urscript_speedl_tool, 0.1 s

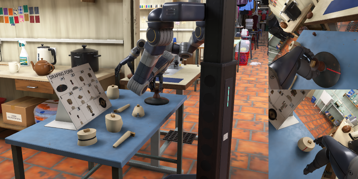R -66 366 1893, 1 100 0, -100 1 3, 96, tips 15 -12 123, 21 106 124, 4 106 125, -13 107 122, -28 104 102. L 138 431 1766, 0 100 -3, 58 -2 -82, 45, tips 15 -15 125, 21 -74 125, 4 -75 125, -12 -69 122, -27 -71 109. Base. Camera 520, 0 24 97, 100 1 0

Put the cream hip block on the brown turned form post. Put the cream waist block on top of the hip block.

speedl(in_tool([0.026, 0.198, 0.102, 0.04, -0.01, -0.11]), a=5) # right
rq_move(0) # right
set_thumb([0.000, 0.000, 0.000]) # right
set_index([0.000, 0.000, 0.000]) # right
set_middle([0.000, 0.000, 0.000]) # right
set_ring([0.000, 0.000, 0.000]) # right
set_little([0.000, 0.000, 0.000]) # right
speedl(in_tool([-0.002, 0.003, -0.077, 0.00, 0.00, 0.00]), a=5) # left
rq_move(93) # left
set_thumb([-0.001, -0.018, 0.001]) # left
set_index([0.000, 0.000, 0.000]) # left
set_middle([0.000, 0.000, 0.000]) # left
set_ring([0.000, -0.018, 0.000]) # left
set_little([0.000, 0.000, 0.000]) # left
set_base([0.000, 0.000, 0.00])
